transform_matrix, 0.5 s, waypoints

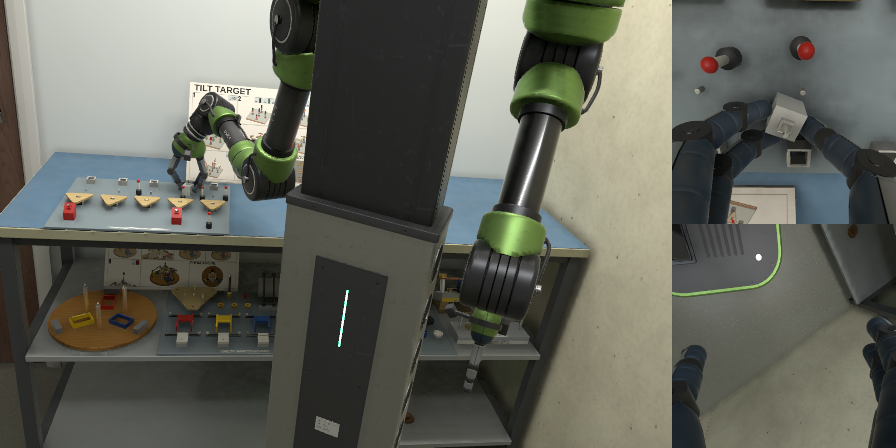R 129 -220 758, 21 0 -98, 98 0 21, 126, tips 0 -75 146, 12 74 147, -12 74 147. L 334 650 880, 0 0 -100, -43 90 0, 15, tips 0 20 146, 12 -18 147, -12 -7 147. Base. Camera -948 -214 1509, 86 28 -42, 36 -93 12
right matrix: -0.003 0.979 0.206 0.129 1.000 0.003 -0.001 -0.220 -0.001 0.206 -0.979 0.758; gripper: 0.126; thumb: 0.000 -0.075 0.146; index: 0.012 0.074 0.147; middle: -0.012 0.074 0.147
left matrix: -0.901 -0.434 -0.001 0.334 -0.434 0.901 -0.002 0.650 0.002 -0.001 -1.000 0.880; gripper: 0.015; thumb: 0.000 0.020 0.146; index: 0.012 -0.018 0.147; middle: -0.012 -0.007 0.147
base: 0.000 0.000 0.000

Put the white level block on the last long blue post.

right matrix: -0.003 0.979 0.204 0.129 1.000 0.003 0.000 -0.220 0.000 0.204 -0.979 0.758
left matrix: -0.901 -0.434 -0.001 0.334 -0.434 0.901 -0.002 0.650 0.001 -0.001 -1.000 0.880; gripper: 0.000; thumb: 0.000 0.011 0.142; index: 0.012 -0.010 0.144; middle: -0.012 -0.003 0.143
